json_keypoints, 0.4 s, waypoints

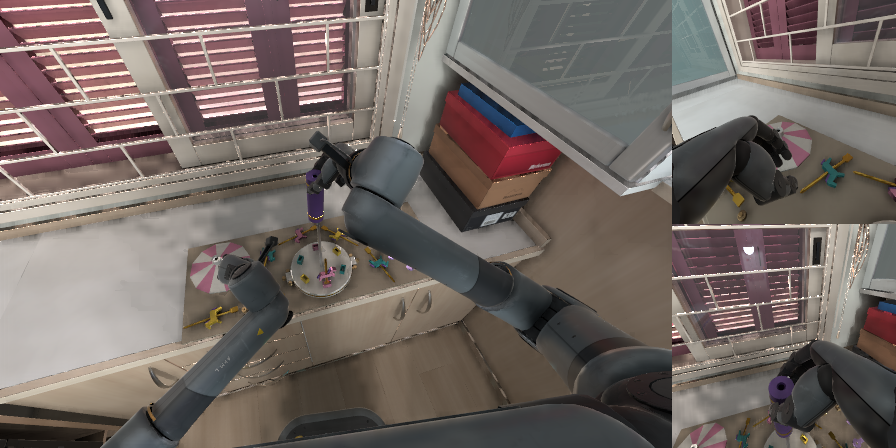R 536 -18 365, 24 60 -77, 93 -37 0, 29, tips 17 24 123, 26 70 124, 6 69 125, -13 42 57. L 518 174 100, 45 -18 -87, -37 -93 0, 23, tips 17 -27 123, 25 -66 124, 6 -66 124, -13 -40 67. Base. Camera 126 -9 731, 63 -7 -78, -12 -99 0
{"right": {"points": [507.8, -89.7, 457.2, 513.5, -9.2, 365.1, 559.1, -27.4, 365.1], "thumb": [16.6, 23.8, 123.4], "index": [25.6, 69.6, 124.0], "middle": [5.6, 69.4, 124.8], "ring": [-13.5, 42.1, 56.9]}, "left": {"points": [463.6, 195.5, 205.0, 509.8, 154.1, 100.1, 525.7, 193.6, 100.2], "thumb": [16.7, -27.4, 123.5], "index": [25.3, -66.3, 124.3], "middle": [5.6, -66.5, 124.5], "ring": [-13.1, -40.2, 66.6]}, "base": [0.0, 0.0, 0.000]}

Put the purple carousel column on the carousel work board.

{"right": {"points": [563.6, -220.2, 439.0, 582.3, -143.5, 347.0, 613.0, -158.4, 347.2], "thumb": [17.1, 33.5, 121.5], "index": [25.6, 65.8, 123.3], "middle": [5.6, 63.5, 123.5], "ring": [-13.2, 41.4, 57.5]}, "left": {"points": [457.0, 170.9, 229.1, 499.3, 128.3, 123.0, 517.3, 167.0, 123.2], "thumb": [16.5, -27.8, 123.5], "index": [25.1, -66.4, 124.3], "middle": [5.6, -67.0, 124.4], "ring": [-13.3, -40.0, 67.1]}}
